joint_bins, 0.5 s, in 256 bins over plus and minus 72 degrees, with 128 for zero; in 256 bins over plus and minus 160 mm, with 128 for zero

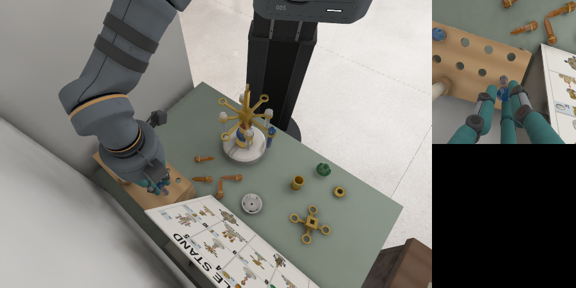R joints -3 35 64 62 -17 63 -80, 626 -249 164, 0 0 -100, -51 86 0, 21. Torso joints 878. Base. Camera 792 -32 706, -48 -17 -86, -21 97 -7

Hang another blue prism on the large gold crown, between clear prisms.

130 126 120 130 125 136 126 32 128 128 128 128
